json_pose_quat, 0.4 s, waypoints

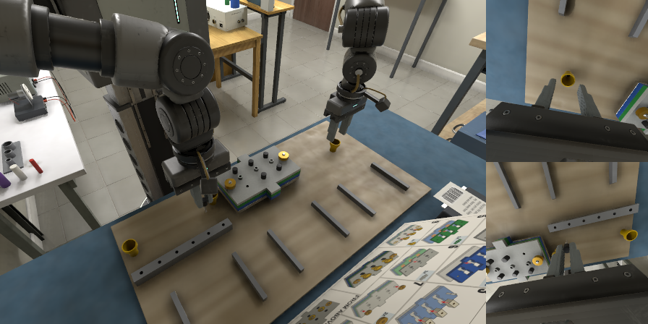R 504 -149 119, 0 -1 -100, -15 -99 1, 12. L 549 291 72, 0 0 -100, -13 -99 0, 42. Camera 799 -312 554, -52 48 -71, 68 73 -1
{"right": {"position": [0.504, -0.149, 0.119], "rotation": [0.003, 0.997, -0.074, 0.000], "gripper": 0.012}, "left": {"position": [0.549, 0.291, 0.072], "rotation": [0.002, -0.998, 0.064, 0.002], "gripper": 0.042}}

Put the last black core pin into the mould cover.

{"right": {"position": [0.503, -0.044, 0.116], "rotation": [0.001, 0.997, -0.074, 0.000], "gripper": 0.000}}
